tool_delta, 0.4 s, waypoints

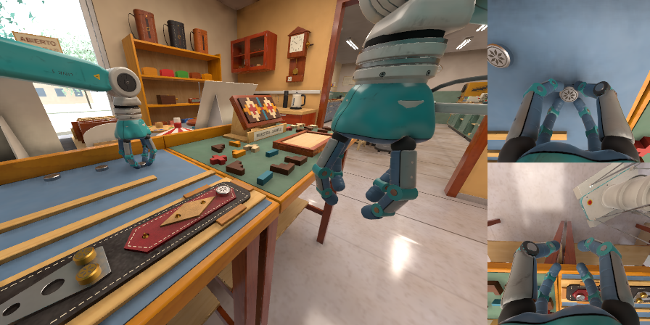R 139 116 175, 0 100 0, -100 0 -8, 40, tips 0 -27 123, 27 0 123, 0 27 123, -27 0 123. L -309 186 452, 0 100 0, -5 0 100, 26, tips 0 20 124, 19 0 124, 0 -19 124, -20 0 123. Base. Camera 1059, 0 38 92, 100 0 0

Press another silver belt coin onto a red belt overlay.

R499500500499500501501t500500501i500500500m500501500r500500500 L500499474499500500485t500497499i495500498m500505498r503500499 B500500499
